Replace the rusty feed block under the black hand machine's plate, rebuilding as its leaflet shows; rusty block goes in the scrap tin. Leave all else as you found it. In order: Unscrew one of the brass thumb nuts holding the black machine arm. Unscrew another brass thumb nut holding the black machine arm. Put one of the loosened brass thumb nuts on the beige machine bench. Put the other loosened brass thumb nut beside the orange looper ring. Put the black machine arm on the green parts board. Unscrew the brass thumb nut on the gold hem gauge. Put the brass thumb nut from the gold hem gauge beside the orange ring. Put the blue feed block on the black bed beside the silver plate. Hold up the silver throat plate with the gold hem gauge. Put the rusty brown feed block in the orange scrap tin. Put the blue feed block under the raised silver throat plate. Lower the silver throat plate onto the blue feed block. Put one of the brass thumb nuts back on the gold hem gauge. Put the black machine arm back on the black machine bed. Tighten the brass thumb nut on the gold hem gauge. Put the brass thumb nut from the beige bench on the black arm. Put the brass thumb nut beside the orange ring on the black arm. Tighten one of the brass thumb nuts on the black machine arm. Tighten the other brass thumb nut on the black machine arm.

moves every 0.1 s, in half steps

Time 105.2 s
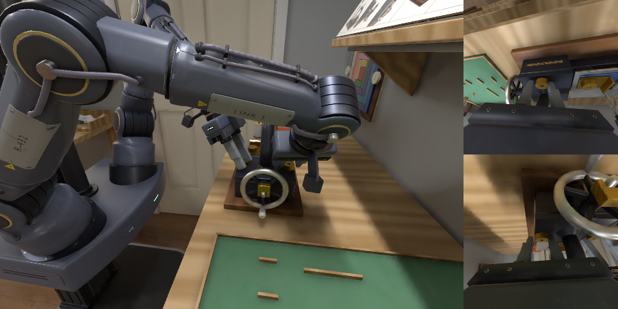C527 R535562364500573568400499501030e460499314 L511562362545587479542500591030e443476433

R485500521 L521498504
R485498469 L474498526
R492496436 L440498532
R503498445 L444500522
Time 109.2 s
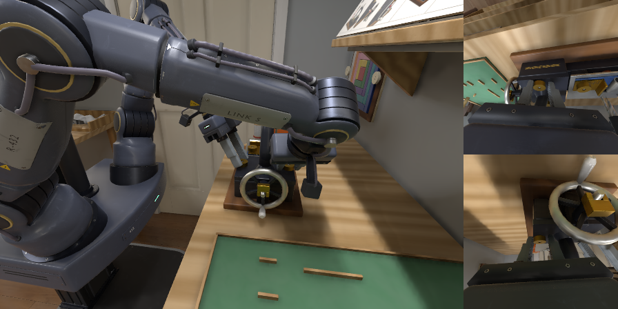C527 R534562357501573568400500502030e458498312 L506562366545587479542500591030e441476435

R515498483 L475498498
R515500535 L524500475
R506500565 L556500468
R494502568 L550502481
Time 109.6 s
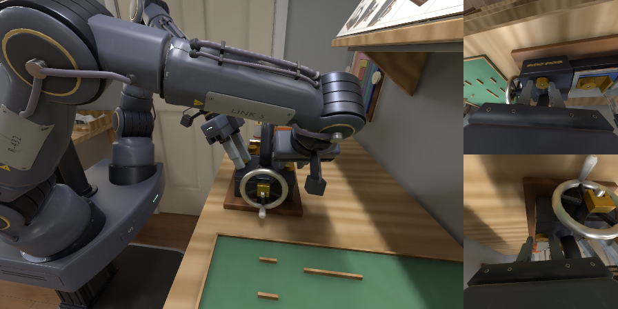C527 R535560362500573568400500501030e459499313 L511562362545587480542499591030e443476432

R489508550 L527500497
R491502493 L490500513
R497494468 L465496510
R502496473 L465500510
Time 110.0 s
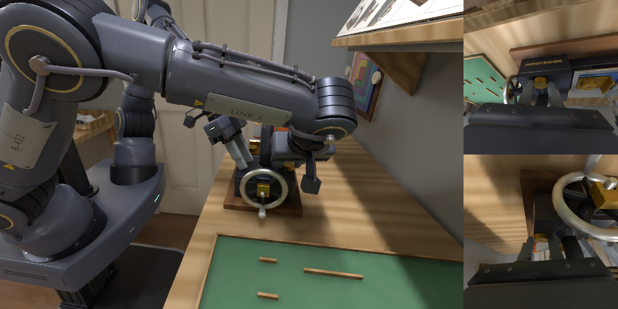C527 R535562361501573568400500502030e458498314 L509562364545587479542500591030e443476433

hold
R500500500
R500500500500500500470 L500500500500500500470
L497498499
